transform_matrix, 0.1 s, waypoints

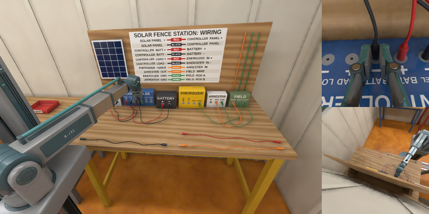R 285 745 60, 0 36 -93, -100 0 -1, 11. Base. Camera 596 -263 673, -13 83 -54, 99 12 -5
matrix: 0.004 -1.000 0.004 0.285 -0.932 -0.002 0.363 0.745 -0.363 -0.005 -0.932 0.060; gripper: 0.011
base: 0.000 0.000 0.000

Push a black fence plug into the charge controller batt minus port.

matrix: 0.009 -1.000 0.001 0.285 -0.927 -0.008 0.374 0.749 -0.374 -0.004 -0.927 0.060; gripper: 0.000
